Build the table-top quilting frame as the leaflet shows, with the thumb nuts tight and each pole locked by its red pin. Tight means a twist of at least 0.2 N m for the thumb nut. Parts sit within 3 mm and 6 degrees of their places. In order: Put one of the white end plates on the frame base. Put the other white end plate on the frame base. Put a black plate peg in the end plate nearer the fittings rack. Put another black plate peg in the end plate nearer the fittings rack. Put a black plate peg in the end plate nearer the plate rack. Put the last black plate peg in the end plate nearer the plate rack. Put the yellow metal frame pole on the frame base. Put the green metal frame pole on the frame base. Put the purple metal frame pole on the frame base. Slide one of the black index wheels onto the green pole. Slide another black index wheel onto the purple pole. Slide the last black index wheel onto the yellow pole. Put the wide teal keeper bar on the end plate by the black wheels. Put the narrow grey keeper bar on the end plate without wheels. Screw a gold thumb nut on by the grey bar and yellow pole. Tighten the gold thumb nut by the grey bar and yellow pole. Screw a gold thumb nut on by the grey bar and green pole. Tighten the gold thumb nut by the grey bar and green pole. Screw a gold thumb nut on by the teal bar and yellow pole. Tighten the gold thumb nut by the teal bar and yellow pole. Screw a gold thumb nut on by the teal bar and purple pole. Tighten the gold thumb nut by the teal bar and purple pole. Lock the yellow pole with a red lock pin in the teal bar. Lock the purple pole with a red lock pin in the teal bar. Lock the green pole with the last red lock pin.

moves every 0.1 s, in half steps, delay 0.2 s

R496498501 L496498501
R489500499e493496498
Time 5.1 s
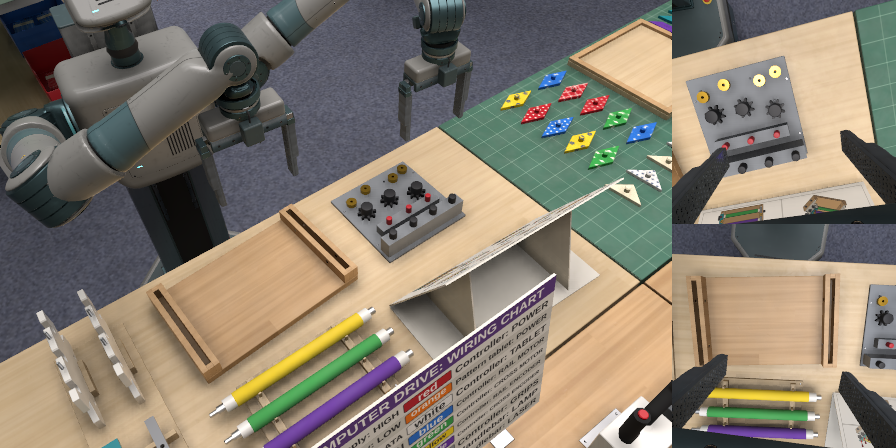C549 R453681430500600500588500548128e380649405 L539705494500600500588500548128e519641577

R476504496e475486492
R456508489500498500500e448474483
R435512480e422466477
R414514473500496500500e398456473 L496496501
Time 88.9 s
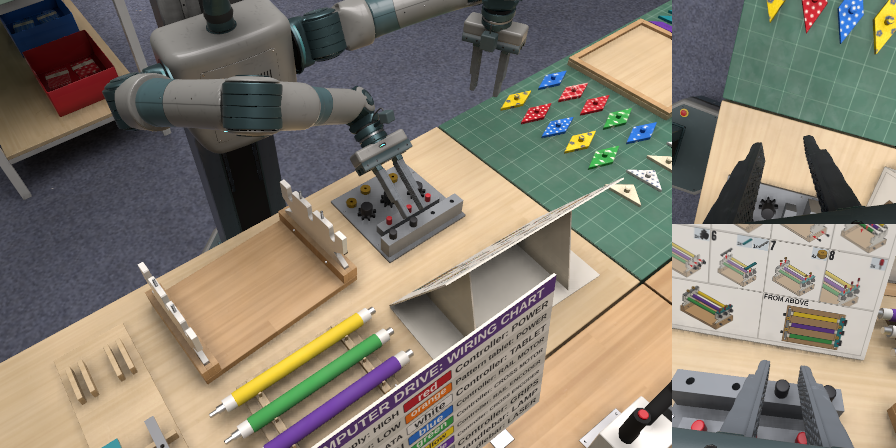C549 R529739460545558432417500445033e453652451 L575712531500600500586500448045e580683606

R498526501e508534492
R498522501e506538490
R498516501
hold
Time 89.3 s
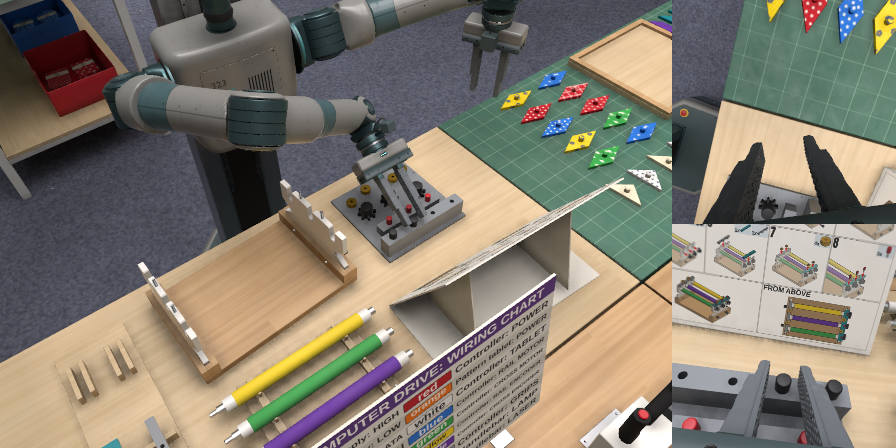C549 R529744459545558432417500445033e454658449 L575712531500600500586500448045e580682606

hold
hold
R496498501500500500467
hold
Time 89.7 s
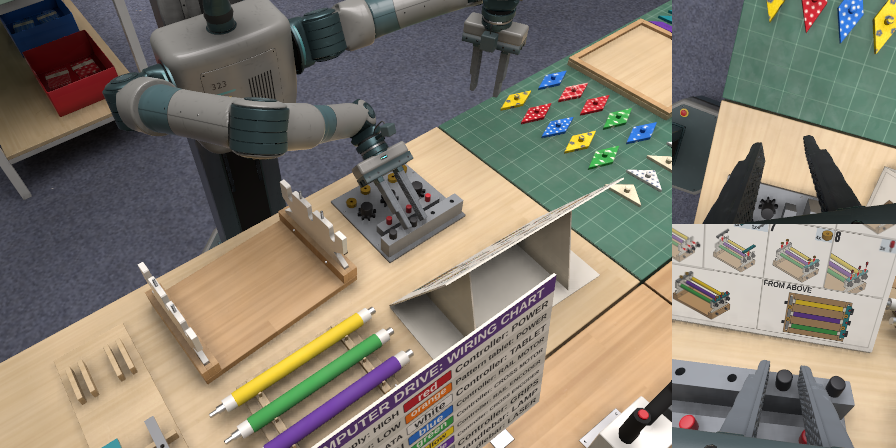C549 R529746459546558432417500445033e454662448 L575712531500600500586500448045e580683606

hold
R498498501
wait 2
R498484501
R498470501
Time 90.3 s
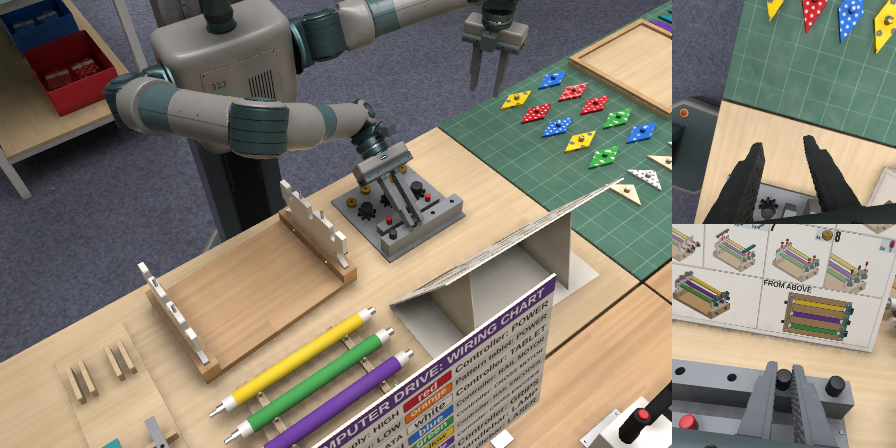C549 R529746459545558432417500445016e454662448 L575712531500600500586500448045e580683606

R498454501
R496444501
R496438501
R494438502
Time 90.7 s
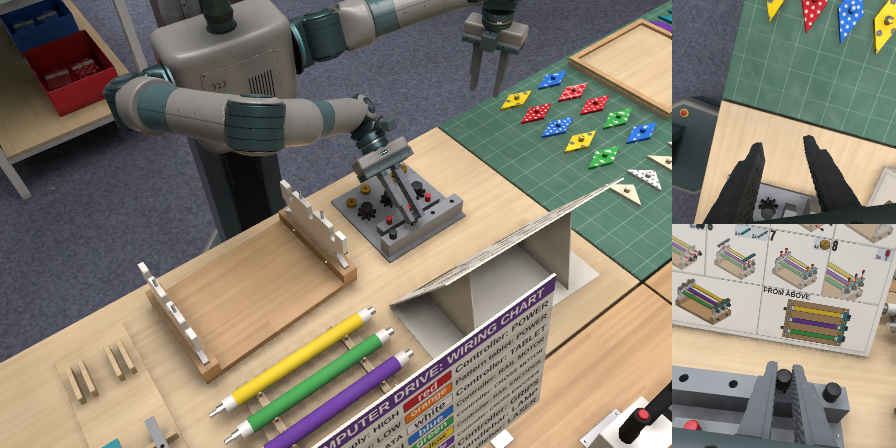C549 R529741459545558432417500445016e453660448 L575712531500600500586500448045e580683606

R494440500
R489442497
R480442493504502499500e471462491
R466438488506504498500
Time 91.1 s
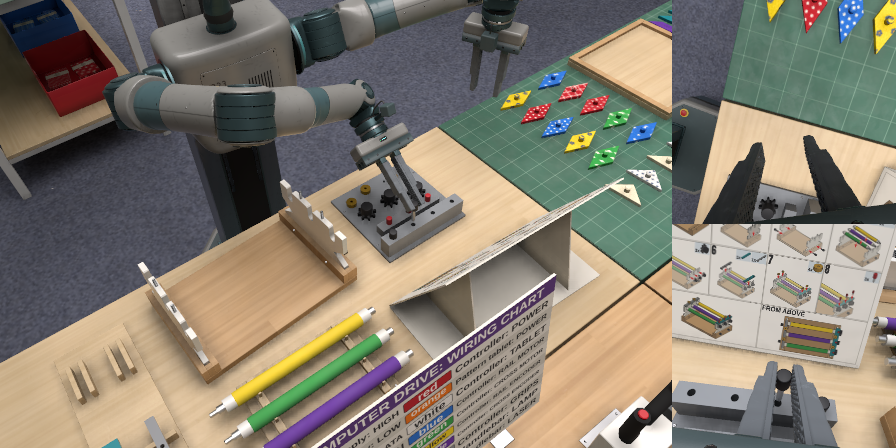C549 R529731459545558432417500444016e450654447 L575712531500600500586500448045e580683606

R447432479510508497500
R429426473512510497500
R419424467514510496500
R417424466516512498500
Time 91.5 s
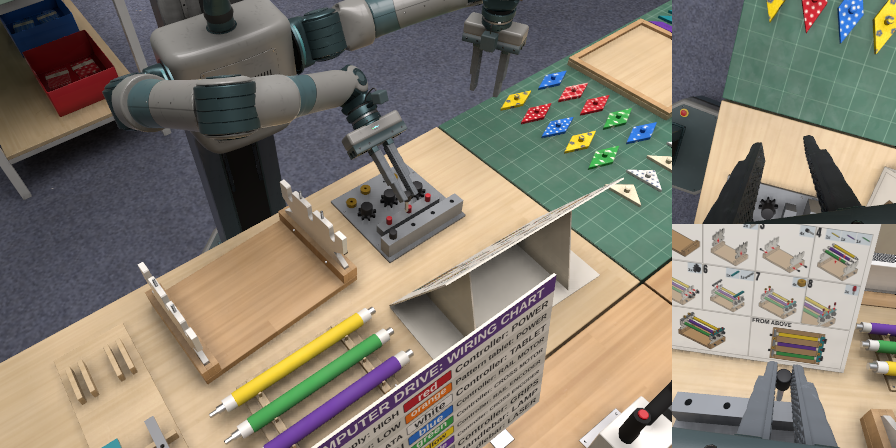C549 R523721457544560433415503447016e443647445 L575712531500600500586500448045e580683606

R419424465516512498500e405456459
R420428463518514497500
R416440462522516496500
R411458459528520497500
